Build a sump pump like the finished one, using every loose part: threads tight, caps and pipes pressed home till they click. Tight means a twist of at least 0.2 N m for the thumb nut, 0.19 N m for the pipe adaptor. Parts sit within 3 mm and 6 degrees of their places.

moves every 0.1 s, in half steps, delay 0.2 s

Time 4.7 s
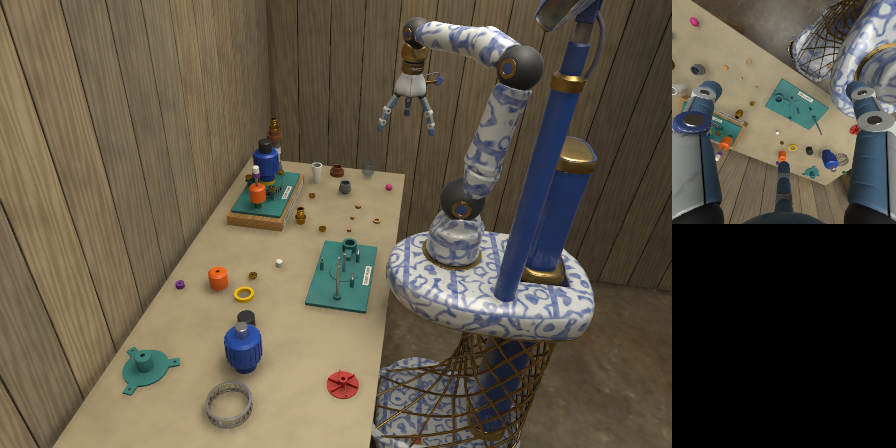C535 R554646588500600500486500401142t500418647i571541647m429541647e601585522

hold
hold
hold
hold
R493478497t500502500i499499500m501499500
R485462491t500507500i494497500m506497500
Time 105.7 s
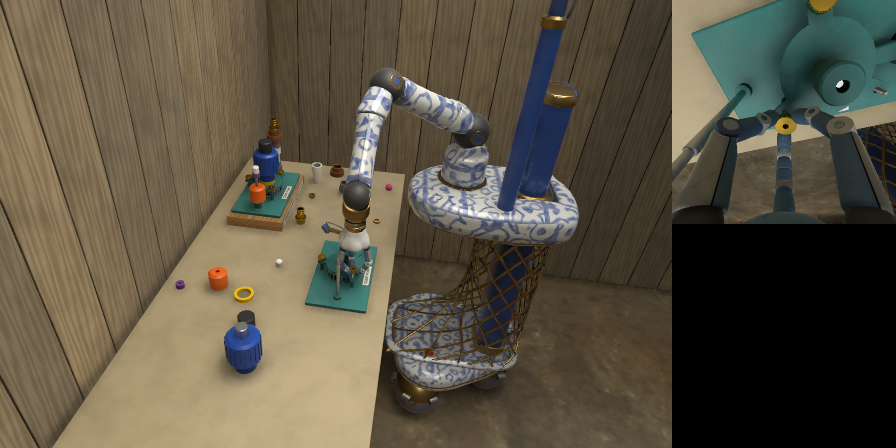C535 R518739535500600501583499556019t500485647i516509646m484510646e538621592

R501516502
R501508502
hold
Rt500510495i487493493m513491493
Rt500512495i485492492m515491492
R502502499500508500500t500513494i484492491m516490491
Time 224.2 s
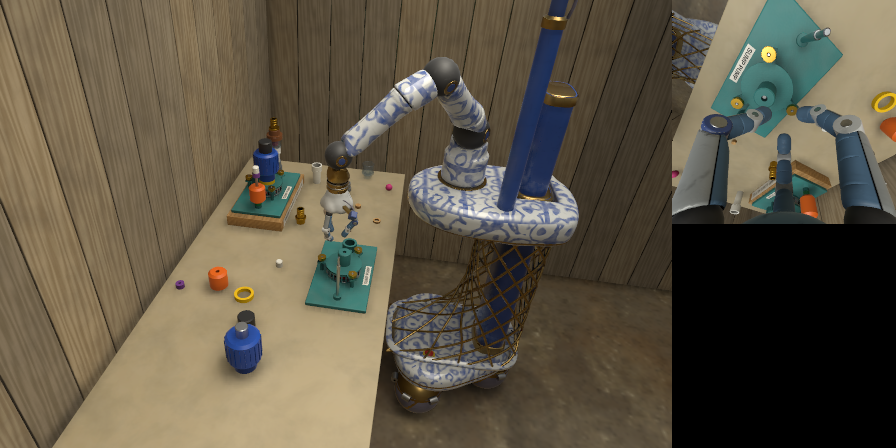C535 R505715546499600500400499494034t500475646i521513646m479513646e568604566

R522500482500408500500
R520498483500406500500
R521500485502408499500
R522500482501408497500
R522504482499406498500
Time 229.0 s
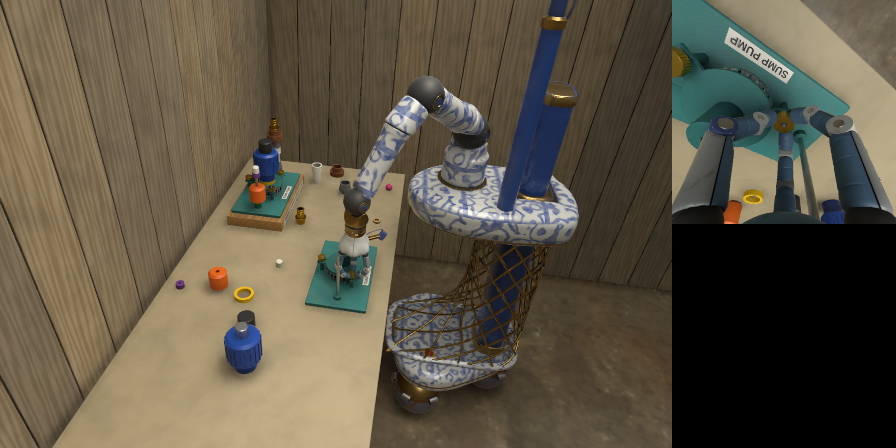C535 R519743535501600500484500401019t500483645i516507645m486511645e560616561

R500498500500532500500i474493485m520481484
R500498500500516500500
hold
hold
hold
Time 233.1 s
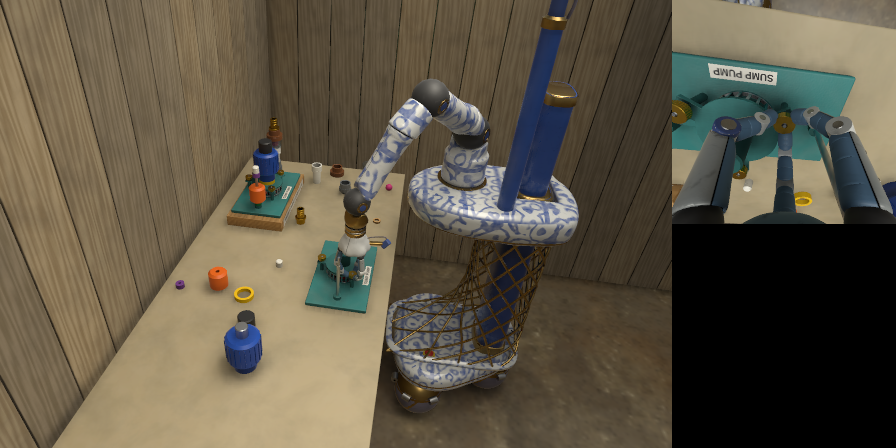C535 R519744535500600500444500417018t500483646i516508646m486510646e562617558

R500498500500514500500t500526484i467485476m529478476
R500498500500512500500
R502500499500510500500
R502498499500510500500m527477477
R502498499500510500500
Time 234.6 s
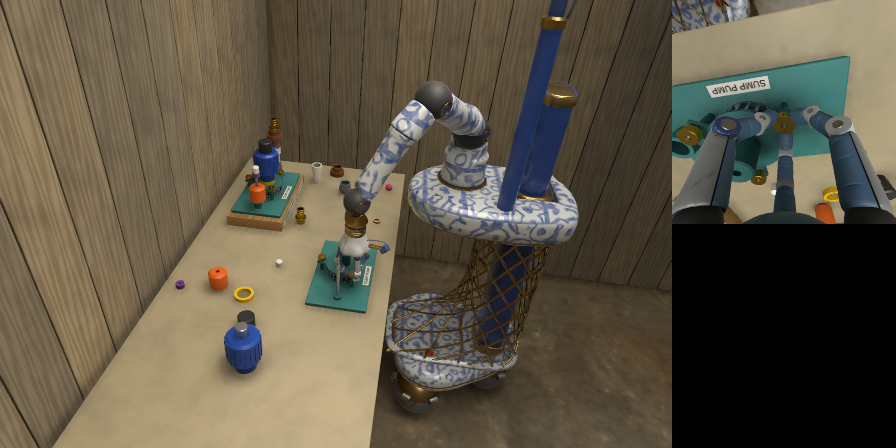C535 R519744535500600499424500435018t500483646i516507646m487510646e564617556

R500498500500506500500
R502498499500506500500
Rt501526484i465488475m526475476
hold
R500498500
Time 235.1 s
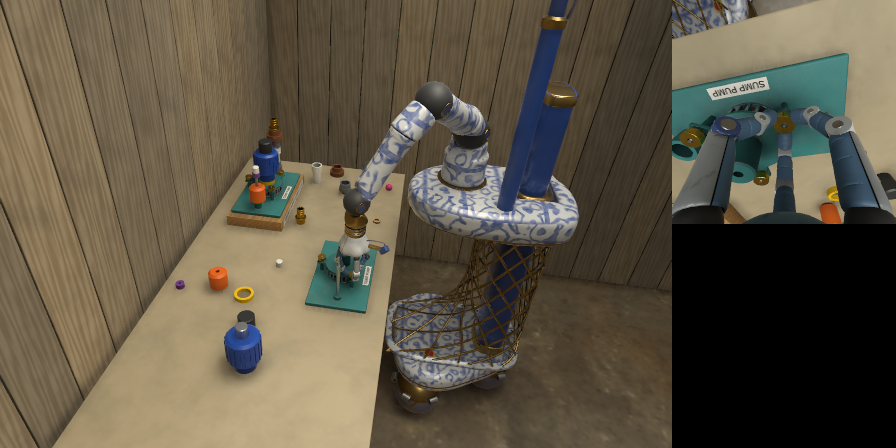C535 R519744535500600500421500438018t500483646i516508646m486510646e564617556

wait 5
Rt500514493i481493490m516488490
Rt500501500i499500500m501500500
Rt500499500i501500500m499500500
Rt500499500i501501500m499500500
R500500500500502500500t500498499i501501499m498500499
Rt500498499i501502499
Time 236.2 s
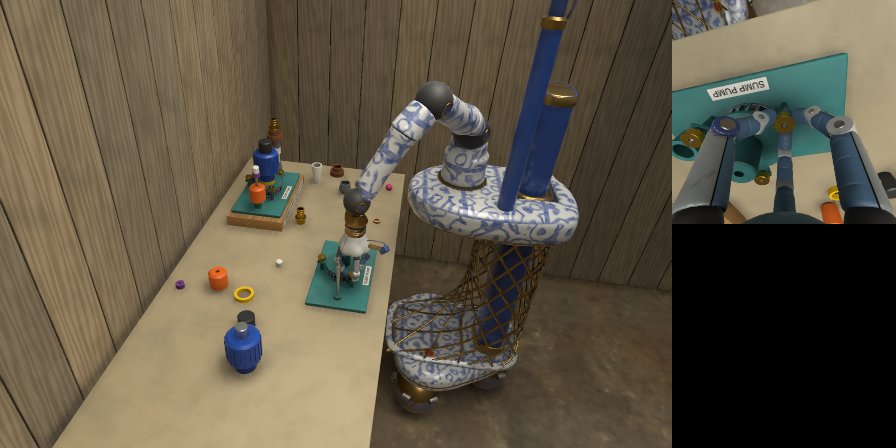C535 R519743535500600500421500439022t500481647i517509647m484511647e564617556

Rt500495500i504503500m495501500
hold
Ri502502501
hold
hold
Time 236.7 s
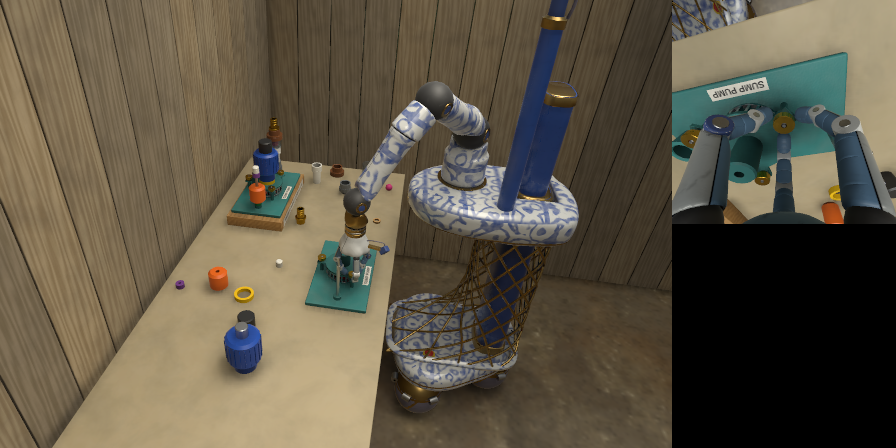C535 R519744535500600500421500439032t500476647i521512646m479512646e564617556

hold
R500474500
R501446502
R502424518
R500418542
R500440575e517446546
R500468606500498500500e504456552
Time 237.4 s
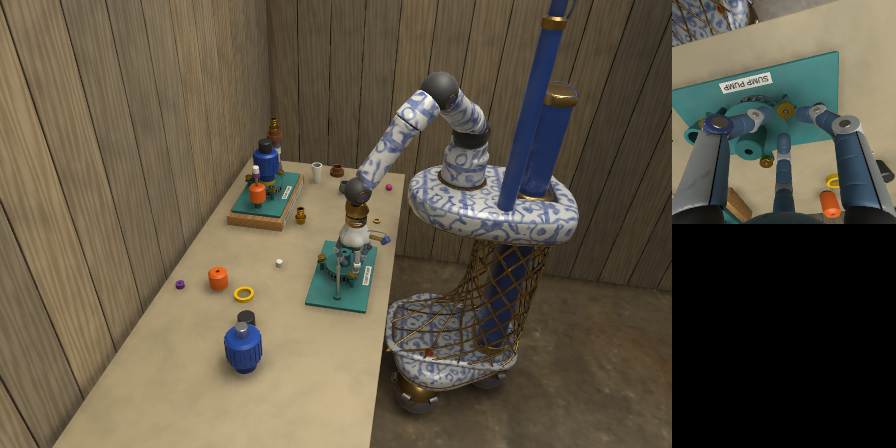C535 R519733536500600499421500439033t500476647i521513647m479512646e568610560

R498488621
R500498625
R498502626
R496500625
R496500625502498499500
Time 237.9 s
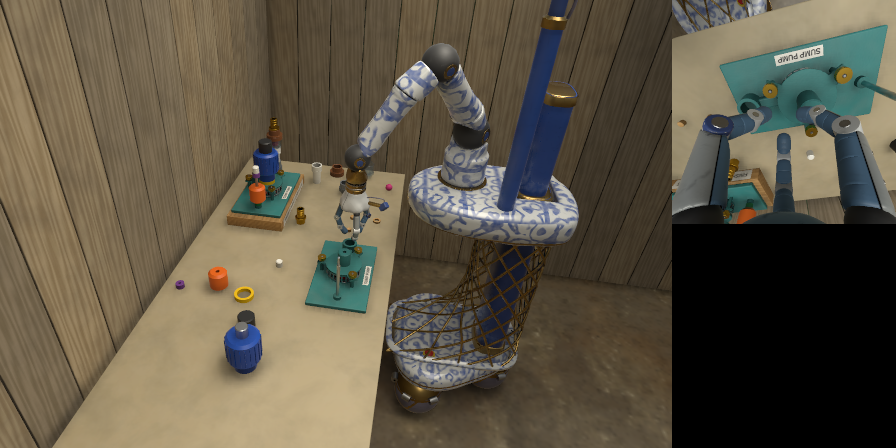C535 R518725564499600498421499439033t500476647i521513647m479512646e568598575

R497500624
R500500625e481494557
R498500626
R497500624
R497498624502498499500
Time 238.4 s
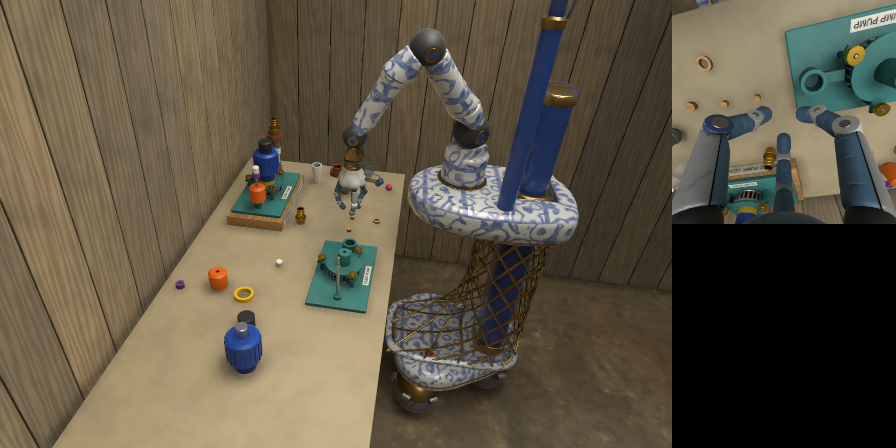C535 R518725599500600499422499438033t500476647i521513647m479512646e562594593

R497496624
R494498624
R496500623
R495500621501498502500e484516557
R493500622
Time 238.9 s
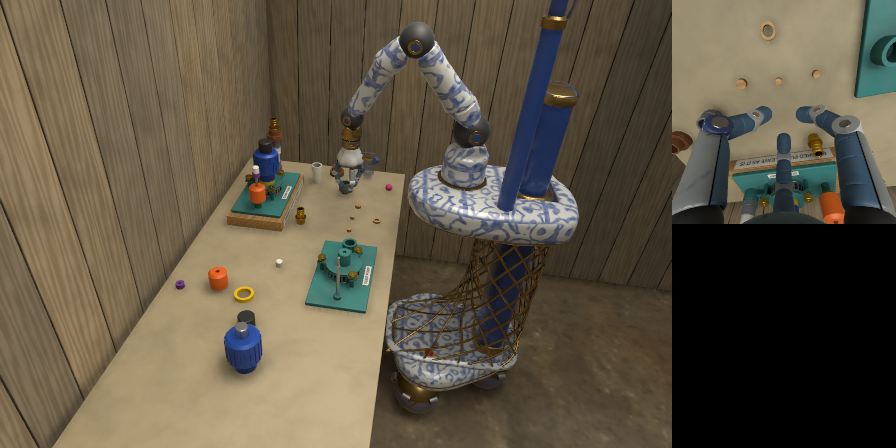C535 R517724633500600499422500437033t500476647i521513647m479512646e557595612

R492502623
R496506618
R502516605
R501542570503500501500
R499564536
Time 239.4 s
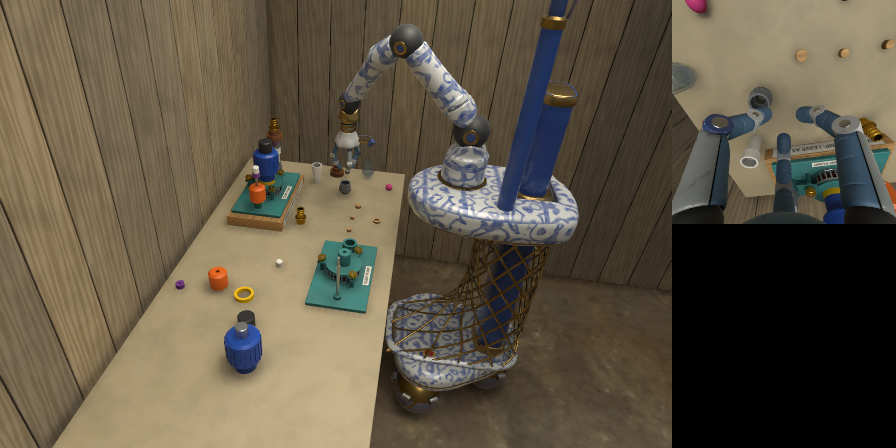C535 R515725667500600498423499436033t500476647i521513647m479512646e553601630

R497558511
R501538502
R502522496
R501512497
R499506498
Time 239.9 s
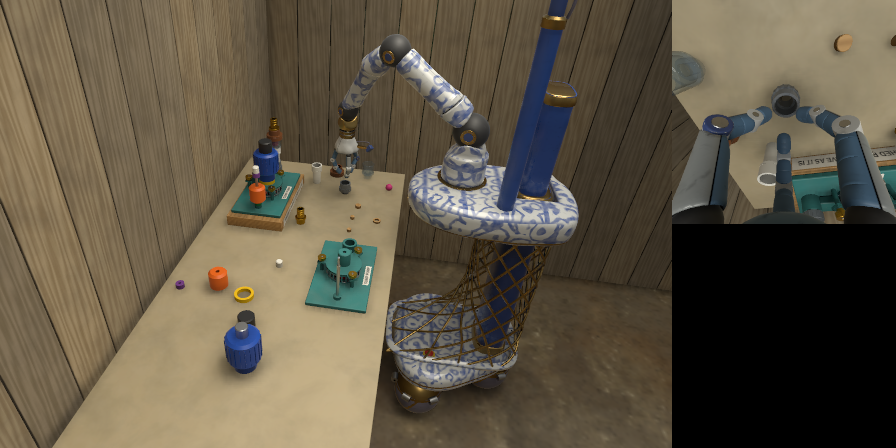C535 R515738678500600499423500436033t500476647i521513647m479512646e547611640

hold
hold
hold
hold
R500506500t500497500i503501500m498502500
R500512500t500492500i508504500m493504500
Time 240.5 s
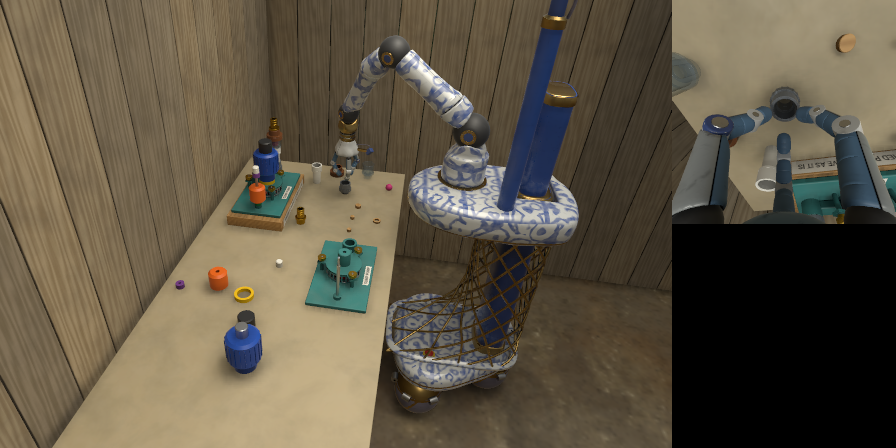C535 R515740677500600500423500436033t500476647i521513647m479512646e547612640

R501514497500498500500t500487500i512506500m488507500
R501514497t500488500i511506500m489506500
R501514497
R500516500m496502500
R500524500
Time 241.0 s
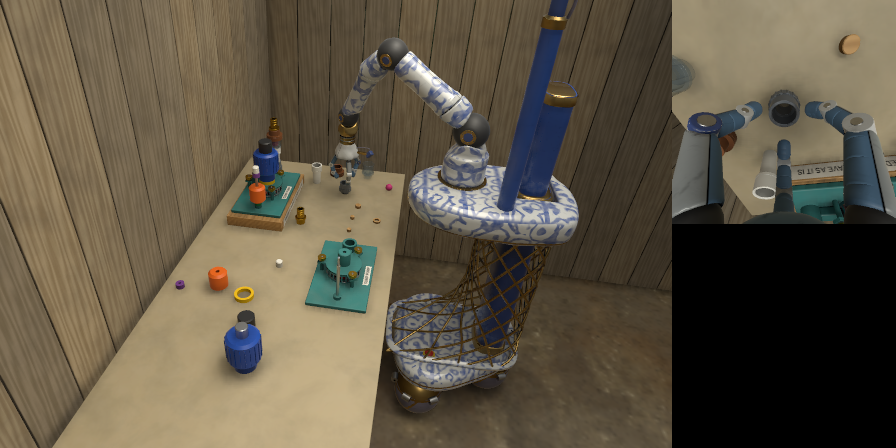C535 R515743677500600500424500436059t500462647i532518647m468518647e546614641

R500528500
R500522500
R500514500e493510500
Re496506498
hold
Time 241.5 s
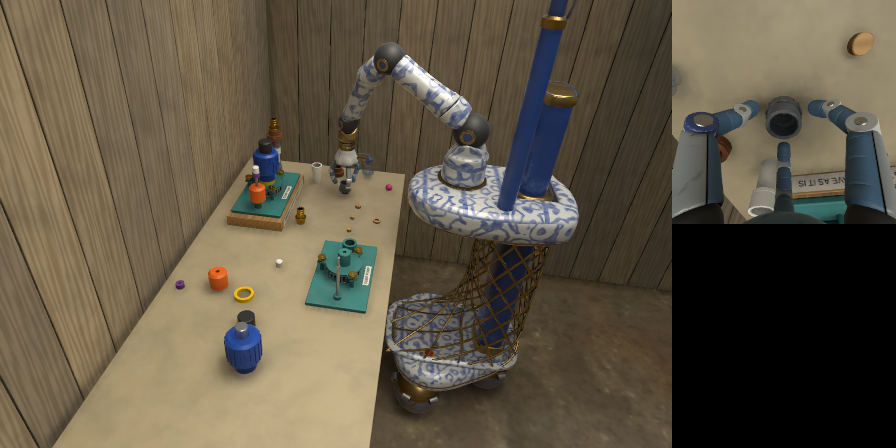C535 R515749677500600500423500436063t500460647i534520647m465520646e544618643

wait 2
Rt500503500i497499500m502499500
Rt500505500i495497500m504498500
Rt500505500m504498500
Rt500505500i495497500m504498500
Rt500505500i495497500m504498500
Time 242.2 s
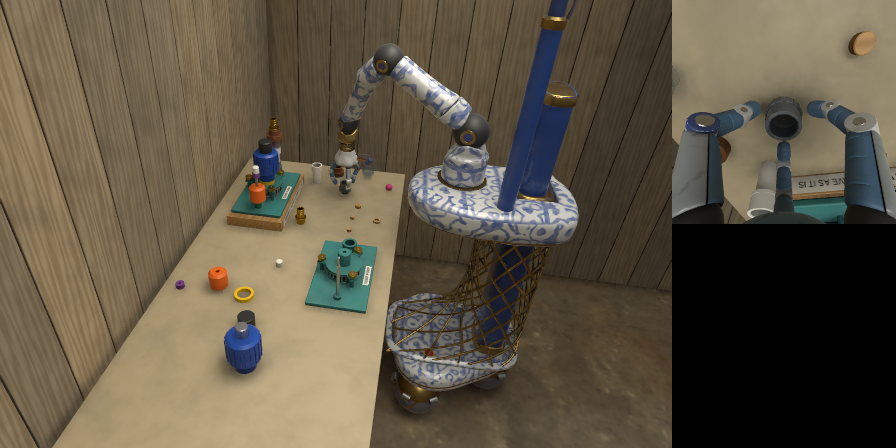C535 R515750677500600500424500436059t500463647i532519647m467519646e543618643

Rt500505500i495497500m504498500
Rt500505500i495497500m504498500
Rt500505500i495497500m504498500
Rt500505500i495497500m504498500
Rt500501500i499500500m504498500
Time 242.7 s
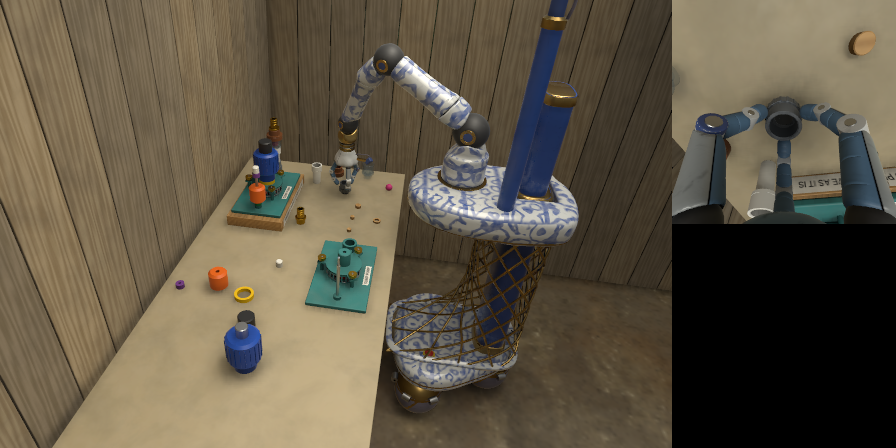C535 R515750677500600500424500436044t500471647i525514647m473516646e543618643

Rm504497500
Rt500504499i495497498m503498499
Rt500511496i487492494m509494496
Rt500514495i483489492m514492494
Rm514492494
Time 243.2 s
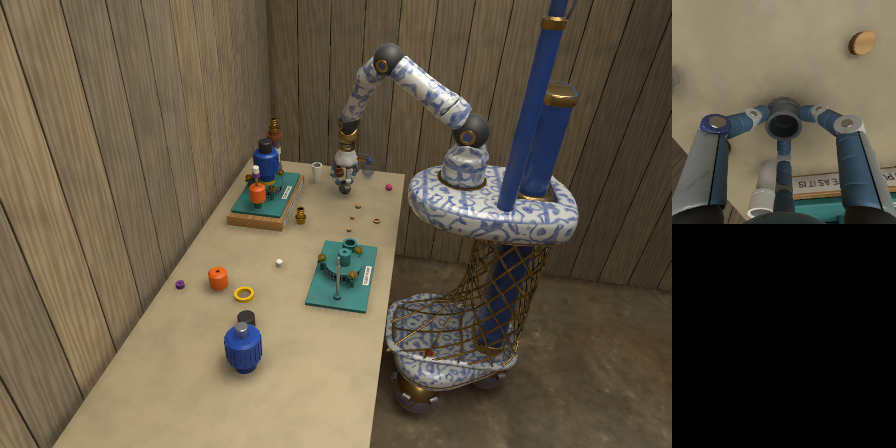C535 R515750677500600500424500436037t500473647i522513647m476514647e543618643

R502494499i485490493
R502470499
R501442497500498500500
R501424483500486500500
R502420461499470498500t500513495i485489493m515492493
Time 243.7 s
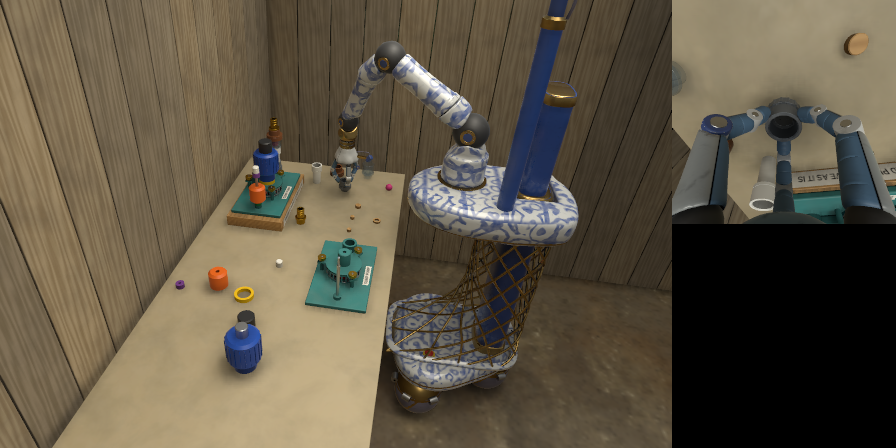C535 R515745677500600500424500435035t500475647i521513646m477513646e544616642

R504442427499444498500t500515494i483488491m517491492
R503470395499418498500t500517493i481487490m519490491e525456454
R504484382500406500500i479487489m519489490e521464454
R505488379500406500500
R505488379499404498500
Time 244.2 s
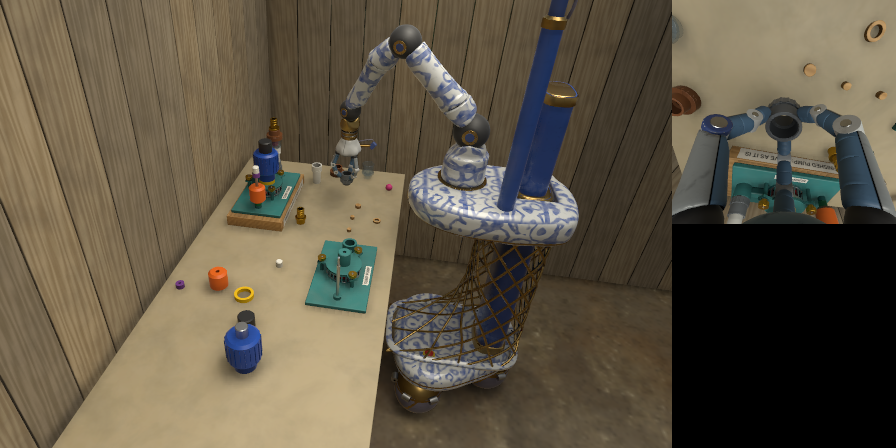C535 R516730658500600500465500406035t500475647i521513646m477513646e553602632

R504488382499404498500
R504488382499406498500
R504488382497406499500
R504488382497406499500
R503486383498406501500e508492460
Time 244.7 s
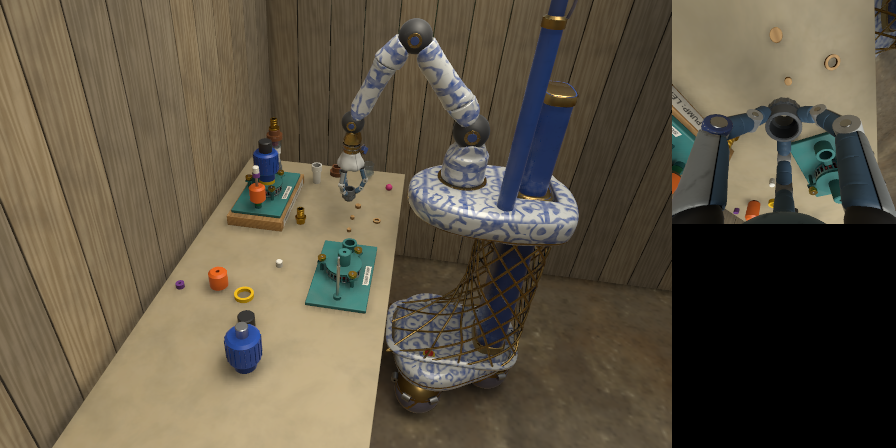C535 R518727625501600500553500415035t500475647i521512646m478513646e558595620

R503488380500406500500
R503492383500408500500
R502500390497412499500
R502510405497424499500
R501534438500450500500
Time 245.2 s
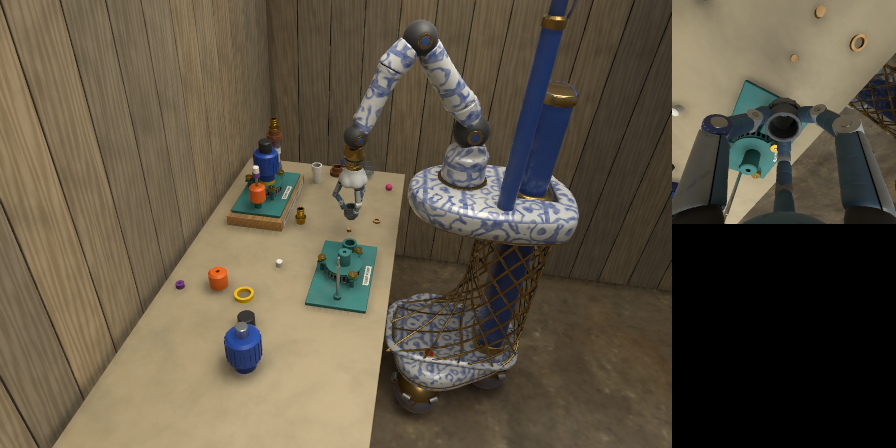C535 R518724593500600501599500490035t500475647i521512646m478513646e560593609

R499552468498476501500
R500546488497492499500e466532498
R501530497
R500518500t500515494i483489492m516491493
R498510501t500512495i486490494m513493495
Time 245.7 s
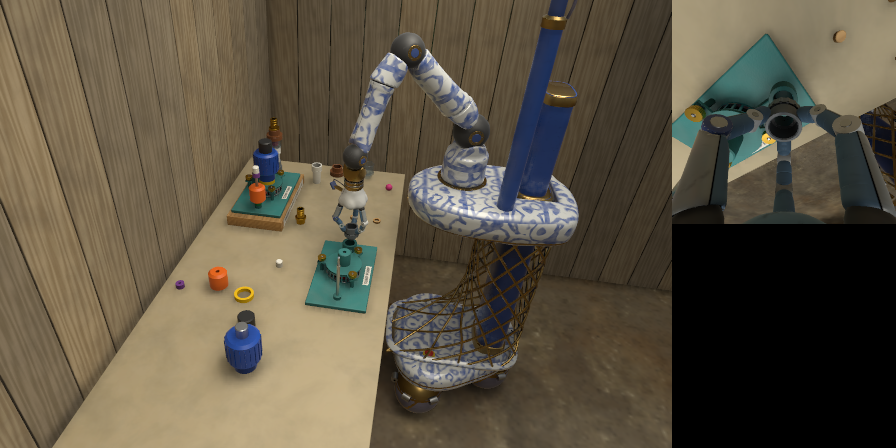C535 R518734581501600500597499523035t500475647i521512646m478513646e552600604

hold
R501500502
Ri485490493m513492494
hold
R500500500
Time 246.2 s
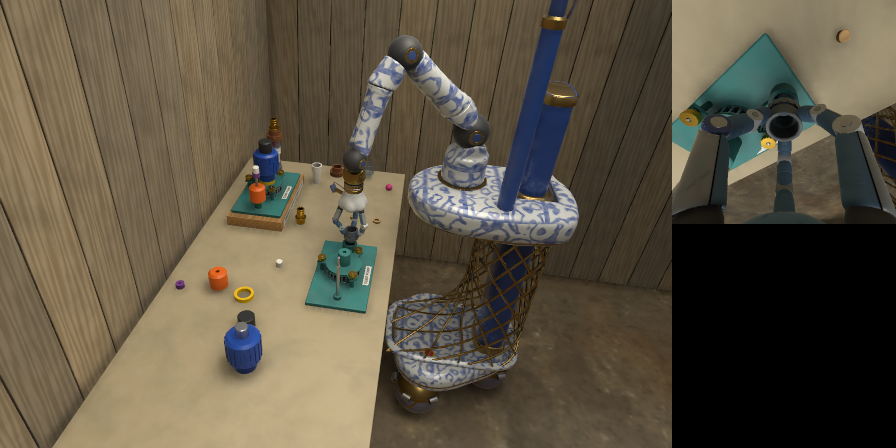C535 R518736581501600500597499522035t500475647i522512647m478514646e550602604

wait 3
R497506502501500502500
R495514503503500501500
R498518501
R500516500
R500510500
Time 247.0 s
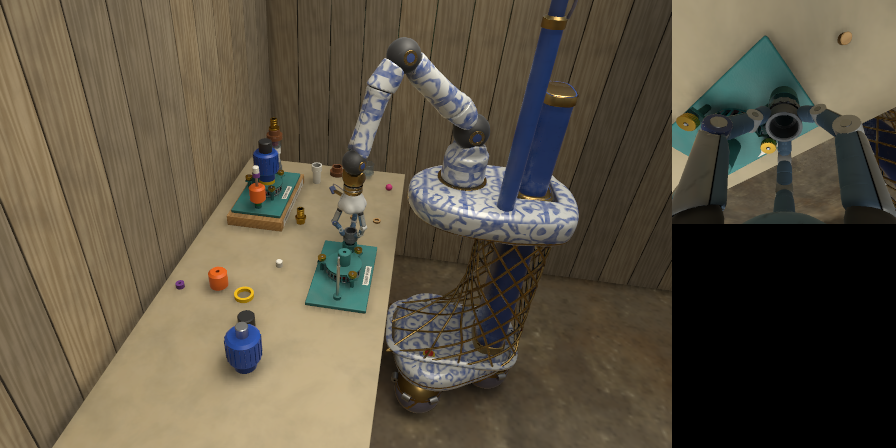C535 R518738581500600501597499523035t500475647i522512647m478514646e549603603

hold
Rt500514495i482490492m514490494
Rt500516493i480489490m516489492
R502502499500508500500t500517493i478487489m518488491
R502500499500548500500
R500500500500592500500
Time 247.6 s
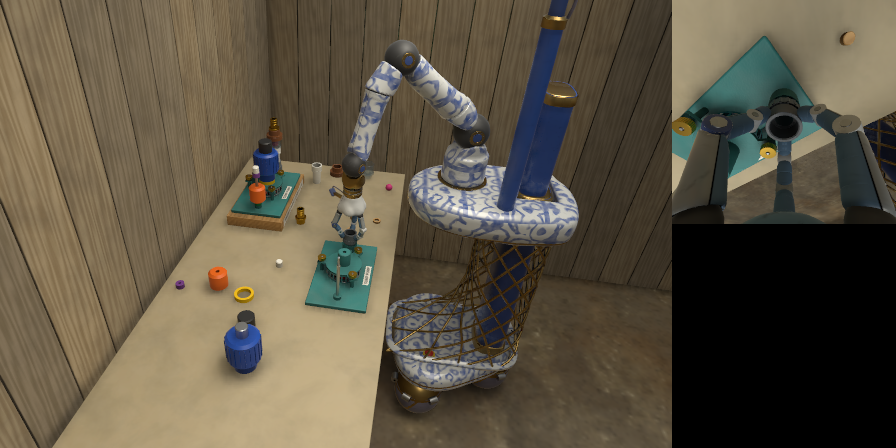C535 R517740581500600501597500522035t500475646i522512647m478514646e547605602

R500500500500614500500i479488489
R500500500500616500500
R500500500500614500500
R500502500500614500500e512500462
R500500500500616500500
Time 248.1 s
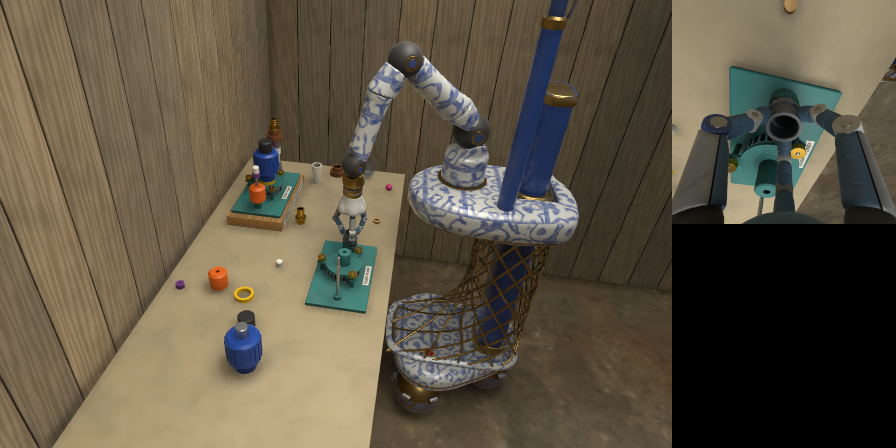C535 R518740581501600501583500445035t500475646i522512647m478514646e550604596

R500500500500616500500
R500500500500614500500
R500500500500614500500
R498502501500614500500e513506461
R498500501500614500500
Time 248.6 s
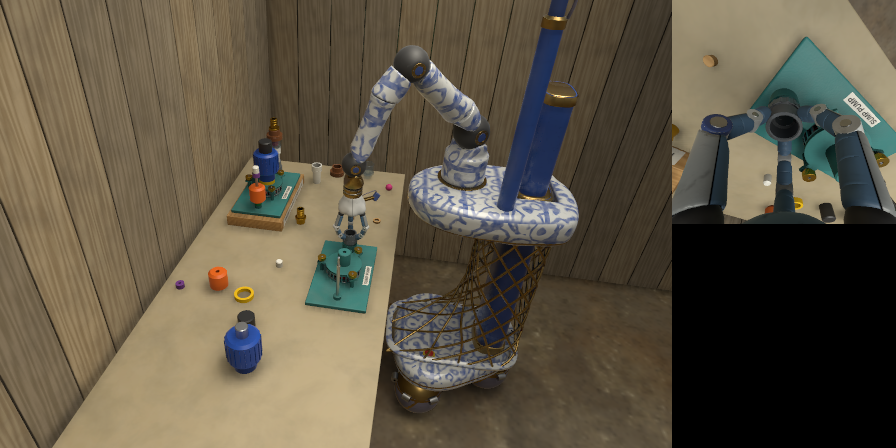C535 R518740581501600499488500401035t500475646i522512647m478514646e553604586

R500500500500614500500
R498500501501616502500
R499500503501614502500
R499500503500614500500
R499500503500614500500e516516457
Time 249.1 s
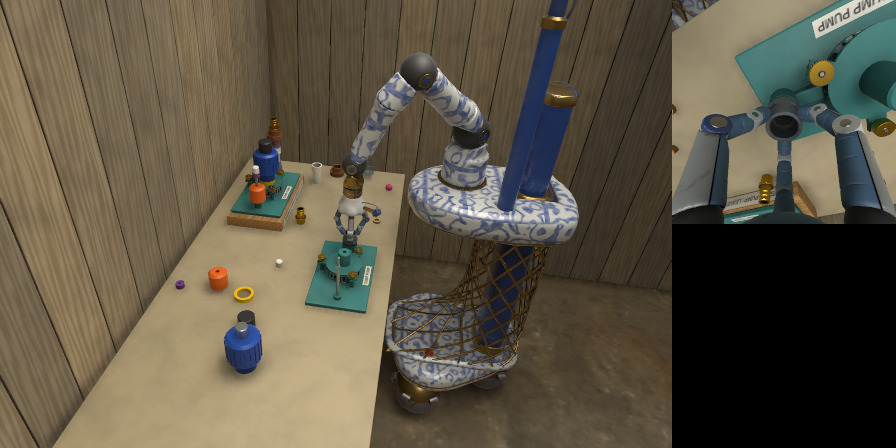C535 R518740580500600499406500466035t500475646i522512647m478513646e557606576

R499502503500614500500
R501502502501616502500t501517493i478489490m517487491
R501502502501616502500e519522458
R499502503500614500500
R499502503500614500500
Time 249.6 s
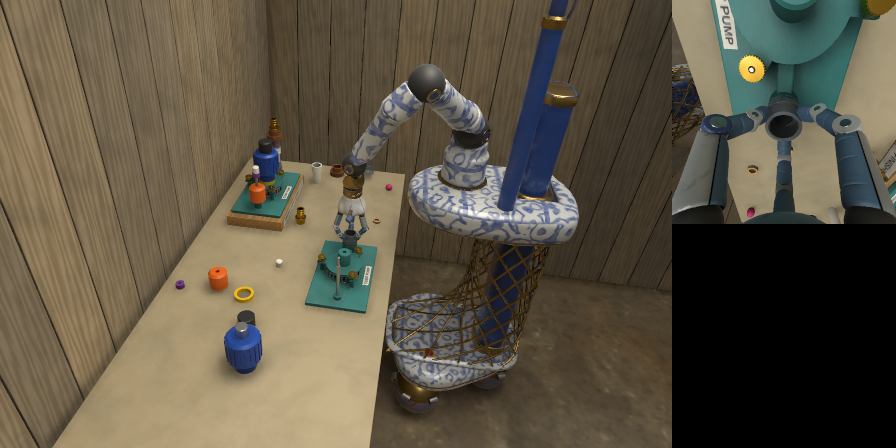C535 R517740581499600500427499569035t500475646i522512647m478513646e561610566

R501502502500616500500e517526463
R501500502500616500500
R501500502502614499500
R501502502502614499500e513526468
R501500502500614500500
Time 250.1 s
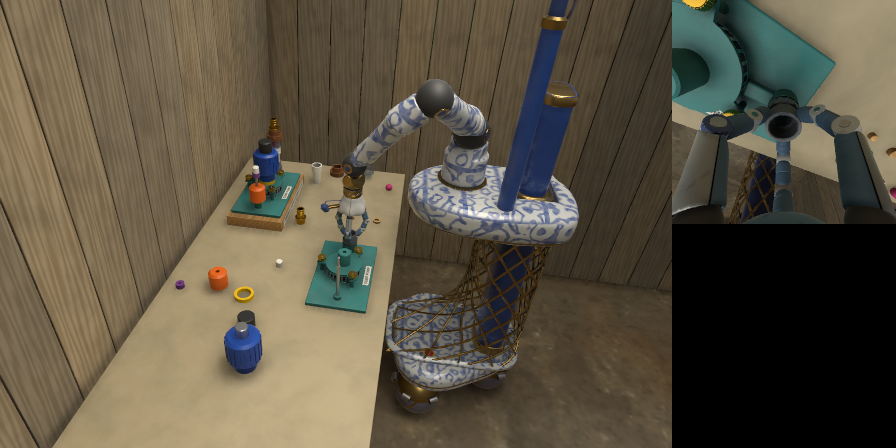C535 R517740581499600500529500596035t500475647i521512647m477512646e565616556

R501500502500616500500e513526475
R500502500500616500500
R500502500500606500500i481488489m520489490
R500502500500566500500
R500502500500524500500
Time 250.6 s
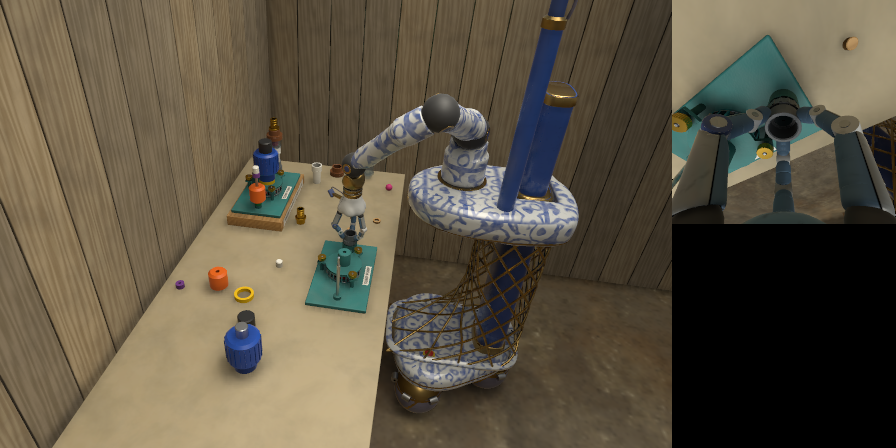C535 R518741582500600501598500518035t500475646i521513647m477512646e569623549

R500500500500504500500
hold
Rt500513495i485490493m514491494
R500500500500496500500t500504498i495497498m505497498
R500500500500486500500t500499500i501500500m500501500e501502497
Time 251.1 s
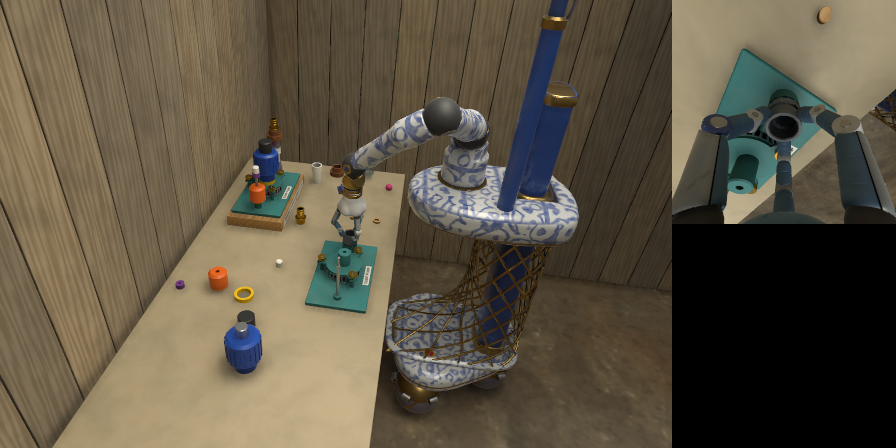C535 R518741581500600501599500487035t500475646i521513647m477513646e569624548

R502500499500448500500t500499500i501500500m499501500
R502500499500408500500t500498500i501500500m499501500
R500500500500388500500t500498500i502500500m498501500e490480518
R500500500500386500500t500495500i506503500m495503500
R499500498500386500500i506503499m496503500
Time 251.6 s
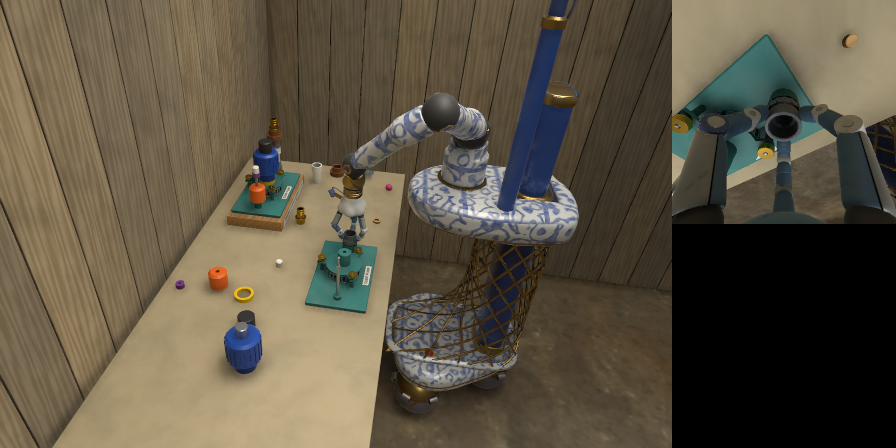C535 R518741581500600501593500536041t500471647i523514647m475514646e568622550

R500498500500386500500m498501500e489480524
R501498502500386500500i502501500
R501500502500386500500
R498500501500386500500
R498498501500386500500e486482530
